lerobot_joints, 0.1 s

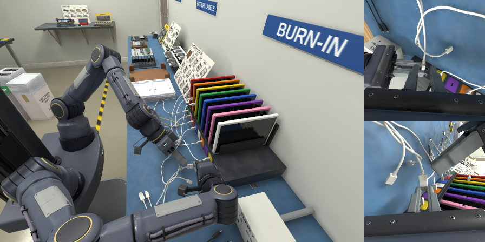R joints 44 60 59 57 -8 84 -2, 583 -240 79, 1 86 -51, 0 51 86, 11. L joints -28 53 29 82 -78 38 103, 534 -215 100, 57 -41 -71, 0 87 -49, 22. Torso joints 399. Base. Camera 432 -585 607, 20 74 -64, 97 -24 1
{"right_j1.pos": 44.4, "right_j2.pos": 59.7, "right_j3.pos": 59.1, "right_j4.pos": 57.2, "right_j5.pos": -8.5, "right_j6.pos": 83.7, "right_j7.pos": -2.0, "right_grip.pos": 10, "left_j1.pos": -27.7, "left_j2.pos": 53.2, "left_j3.pos": 29.2, "left_j4.pos": 82.2, "left_j5.pos": -78.0, "left_j6.pos": 38.5, "left_j7.pos": 103.4, "left_grip.pos": 20, "t1.pos": 398.8, "forward.pos": 0.0, "left.pos": 0.0, "turn_left.pos": 0.0}

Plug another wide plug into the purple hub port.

{"right_j1.pos": 44.2, "right_j2.pos": 60.0, "right_j3.pos": 59.2, "right_j4.pos": 56.8, "right_j5.pos": -8.3, "right_j6.pos": 84.2, "right_j7.pos": -2.2, "right_grip.pos": 8, "left_j1.pos": -27.7, "left_j2.pos": 53.7, "left_j3.pos": 29.0, "left_j4.pos": 81.8, "left_j5.pos": -78.3, "left_j6.pos": 38.1, "left_j7.pos": 103.6, "left_grip.pos": 20, "t1.pos": 399.0, "forward.pos": 0.0, "left.pos": 0.0, "turn_left.pos": 0.0}
